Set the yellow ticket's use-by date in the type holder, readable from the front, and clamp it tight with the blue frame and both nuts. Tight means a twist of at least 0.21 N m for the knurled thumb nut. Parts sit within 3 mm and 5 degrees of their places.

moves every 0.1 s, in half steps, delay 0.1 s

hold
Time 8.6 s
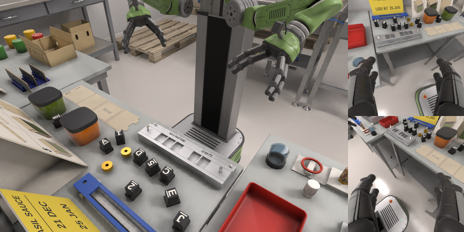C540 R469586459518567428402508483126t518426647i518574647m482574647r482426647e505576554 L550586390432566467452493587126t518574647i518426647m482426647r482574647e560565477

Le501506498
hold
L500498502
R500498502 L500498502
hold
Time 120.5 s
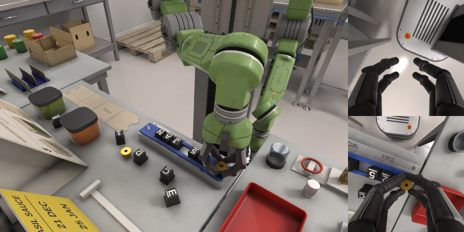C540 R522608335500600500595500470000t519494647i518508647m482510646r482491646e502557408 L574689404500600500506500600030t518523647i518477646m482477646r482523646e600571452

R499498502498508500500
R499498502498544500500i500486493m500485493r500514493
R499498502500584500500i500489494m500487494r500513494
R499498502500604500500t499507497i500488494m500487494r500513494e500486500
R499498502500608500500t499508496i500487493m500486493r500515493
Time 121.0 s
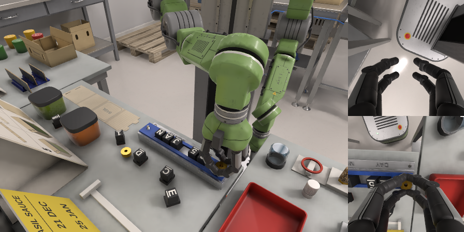C540 R522608335500600500575500434000t519497645i518504645m482504645r482496645e502556409 L574689404500600500506500600030t518523647i518477646m482477646r482523646e600571452

R499496502500610500500t499509495i500485492m500484492r500516492
R499498504500610500500t499510494i500484491m500483491r500517491
R499498502498608499500e499488502
R499496502498608500500t499510495
R499496502500608500500
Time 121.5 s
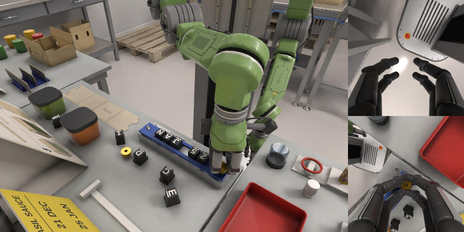C540 R522608335500600500485500401000t519497645i518504645m482503645r482497645e502552409 L574689404500600500506500600030t518523647i518477646m482477646r482523646e600571452

R499498502500608498500
R499498502500608498500e499490502
R499496504500608500500
R499496502500608500500
R499498502500608500500
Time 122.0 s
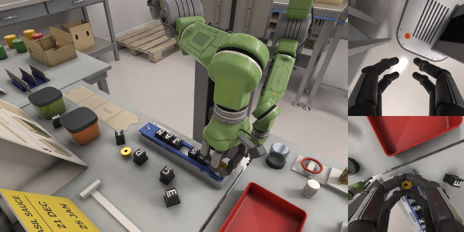C540 R522608335500600500405500468000t520497645i518504645m482503645r482497645e502547409 L574689404500600500506500600030t518523647i518477646m482477646r482523646e600571452

R499496502498608500500
R499496502498602500500
R499498502500564500500
R499498502500524500500
Rt499508495i500486493m500487493r500515492
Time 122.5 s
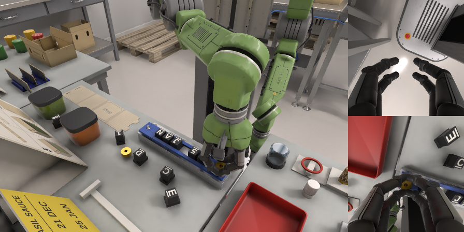C540 R522608335500600500406500535000t520497645i518504645m482502645r482497645e502543409 L574689404500600500506500600030t518523647i518477646m482477646r482523646e600571452

Rt499507497i500488495m500489495r500513494
Rt499506497i500489495m500490495r500512494
Rt499501499i500495497m500496498r500506497
Rt499492500i500506499m500507500r500494499
Rt499485501i500513501m500515502r500487501
Rt499485502i500514502m500516502r500485501
Rt499487502i500514502m500516502r500485502
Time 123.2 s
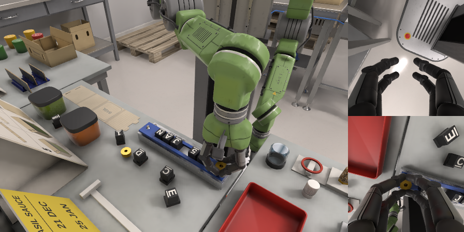C540 R522608335500600500407500536000t519491645i518507645m482506645r482493645e502543409 L574689404500600500506500600030t518523647i518477646m482477646r482523646e600571452

R500498502t499496501i500507501m500507501
Ri500502500m500501500r500498500
Rt500502500i500499500r500502500
R499500502
hold
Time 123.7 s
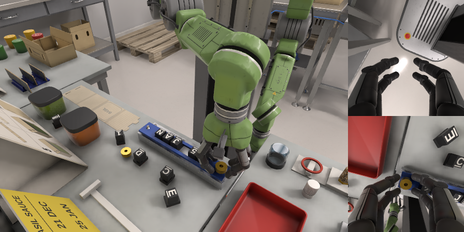C540 R522608335500600500407500536022t518481647i518519647m482519647r482480647e502543409 L574689404500600500506500600030t518523647i518477646m482477646r482523646e600571452

Ri500499500
hold
R499496502t500499500i500501500m500501500r500499500
R497482503i500501500
R489468505500496500500e495492503
R460470515500476500500e483502516
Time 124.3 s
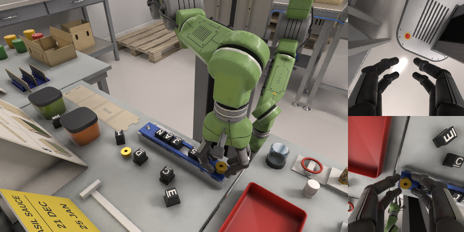C540 R522606335500600500406500535022t518481647i518519647m482519647r482481647e502542410 L574689404500600500506500600030t518523647i518477646m482477646r482523646e600571452

R430482527500456500500e470512530
R409494534502442500500e464522537 Le500498500
R400500536502436500500
R398504536500436500500e464532537 Le500498500
R400504536500436502500
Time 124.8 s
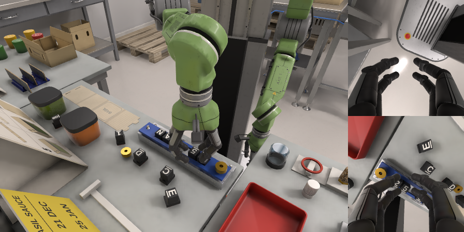C540 R501603342501600500400501490022t518481647i518519647m482519647r482481647e492548420 L574689404500600500506500600030t518523647i518477646m482477646r482523646e600571451

R400506536500436502500
R401504534500438502500
R409504532500442502500
R419504529502448501500
R430504527502454501500
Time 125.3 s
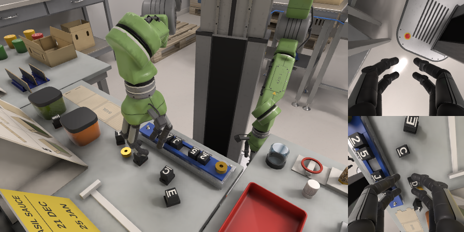C540 R476604351500600499421500439022t518481647i518519647m482519647r482481647e485553427 L574689404500600500506500600030t518523647i518477646m482477646r482523646e600571451

R441502522500462502500
R455502517500470502500
R468502512500478500500
R483500506
hold
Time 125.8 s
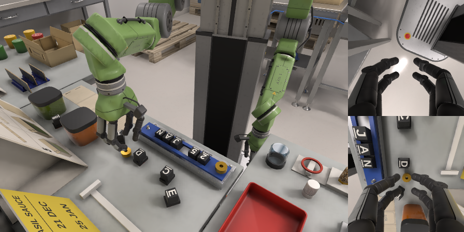C540 R463605355501600500442500419022t518481647i518519647m482519647r482481647e482555428 L574689404500600500506500600030t518523647i518477646m482477646r482523646e600571451

R499498502500500502500
hold
R500502500t500502500i500498500m500498500r500502500 Le496490491
R500518500t500504499i500495499m500495499r500505499
R500534500t500502500i500498500m500498500r500502500
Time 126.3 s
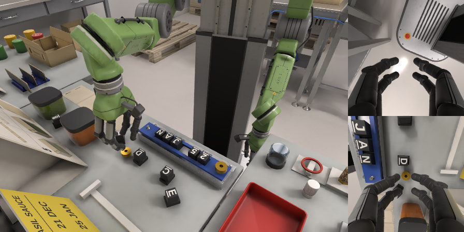C540 R462605355500600500442500419021t518482647i518518647m482519647r482482647e482555428 L574689404500600500506500600030t518523647i518477646m482477646r482523646e599570450

R500544502m500499500
R500538502
R500530502
R500522502
R500512502
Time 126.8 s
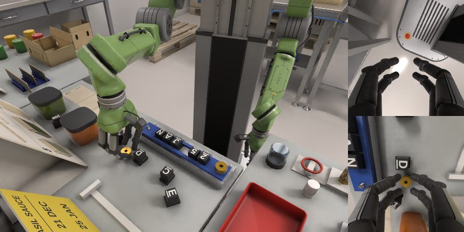C540 R462614355500600500442500418017t518483647i518517647m482517646r482484647e482559429 L574689404500600500506500600030t518523647i518477646m482477646r482523646e599570450

hold
hold
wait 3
R502498500
hold
hold
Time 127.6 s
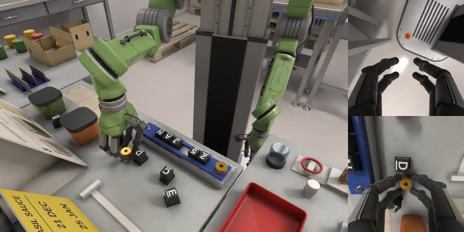C540 R463616355500600500442500419017t518483647i518517647m482517646r482484647e483559429 L574689404500600500506500600030t518523647i518477646m482477646r482523646e599570450

hold
Rt500506500i500495500m500496500r500505500
hold
Rt500506500i500495500m500495500r500505500
Rt500506500i500495500m500495500r500505500
Rt500506500i500495500m500495500r500505500
Rt500506500i500495500m500495500r500505500
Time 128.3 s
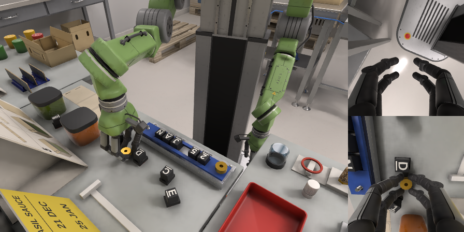C540 R463616355500600500442500419006t518490647i518512647m482512646r482489647e483559429 L574689404500600500506500600030t518523647i518477646m482477646r482523646e599570450

Rt500501500i500494500m500501500r500506500
Rt500504498i500496498m500496498r500504498
Rt500509495i500489494m500489494r500511494
Rt500514493i500483491m500481491r500517491
Rt500514493i500481490m500480491r500518490
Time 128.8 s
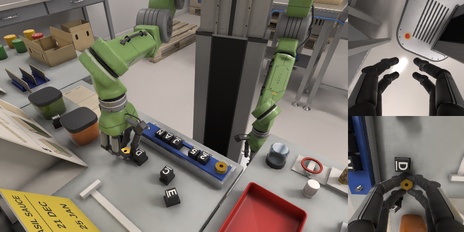C540 R463616355500600500442500419000t519494646i518508646m482509646r482494646e483559429 L574689404500600500506500600030t518523647i518477646m482477646r482523646e599570450

Rt500511494i500484492m500485493r500514492
R500490502t499509496i500487494m500489496r500511495
R500472502m500489495
R503462505500488500500
R511466514500470500500
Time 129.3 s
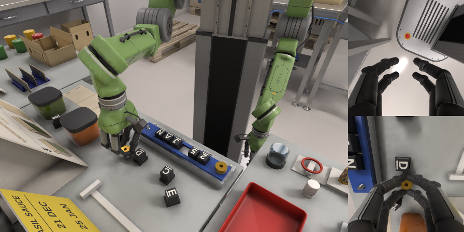C540 R463612355500600500443500418000t519496646i518507646m482507645r482495646e483558429 L574689404500600500506500600030t518523647i518477646m482477646r482523646e599570450

R514476517500448500500
R510486514500428500500i500486493m500487494r500513494
R506492509502416500500t499511494i500484492m500485493r500515492
R506494507502414500500t499512494i500482491m500484492r500516492
R508494506500414500500t499513493i500481490m500483491r500517491e503518503 Le500498500
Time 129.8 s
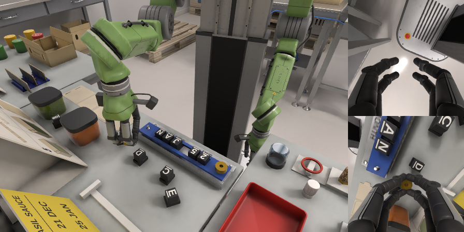C540 R465608358500600500490500400000t519496646i518507646m482507645r482495646e484558432 L574689404500600500506500600030t518523647i518477646m482477646r482523646e599570450

R509496510500412500500
R507496511500414500500
R507494511500414500500
R509494510500414502500
R511496512502414501500
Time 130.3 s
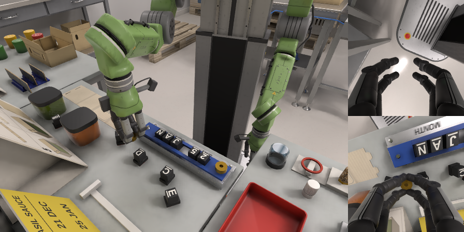C540 R467606361500600499571499429000t519496646i518507646m482506645r482495645e485563434 L574689404500600500506500600030t518523647i518477646m482477646r482523646e599570450

R509496512502412500500
R509494512502412500500
R509494512500414500500e505500511
R509494512500414500500e505494513
R510496514500414500500e505492513 Le502502501
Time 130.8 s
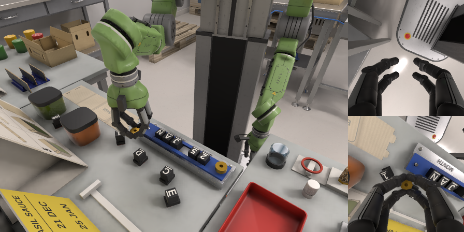C540 R470605364500600500600500502000t519496646i518507646m482506645r482495645e485564436 L574689404500600500506500600030t518523647i518477646m482477646r482523646e599569450

R509496512500414500500e505494513
R511496514500414500500e504496509
R511494512500414500500e504498509
R509494512500412500500e504496509
R509494512500412500500e503490514 Le500500498
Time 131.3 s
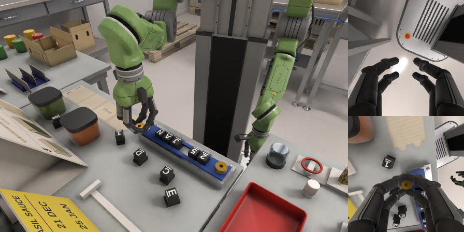C540 R472604367500600500568500573000t519496646i518507646m482506645r482495645e487563440 L574689404500600500506500600030t518523647i518477646m482477646r482523646e599570450

R509496512500414500500e503494512
R510496514500414500500e503496512 Le500504502
R511494512500412500500e503496512
R511494512500412500500e502500510
R509496512500414500500e502506510
